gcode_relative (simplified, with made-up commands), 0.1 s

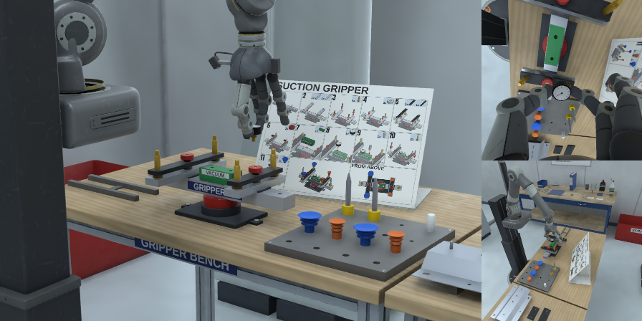R 508 -92 213, 4 0 -100, 99 13 4, 29, tips 0 -28 175, 30 95 176, 0 25 177, -30 98 176. Base. Camera -924 -1084 555, 79 57 -24, 58 -81 -1

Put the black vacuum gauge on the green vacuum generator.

G91 G1 X-5.9 Y22.1 Z-7.6 A0.0 B0.0 C0.0 S14.9
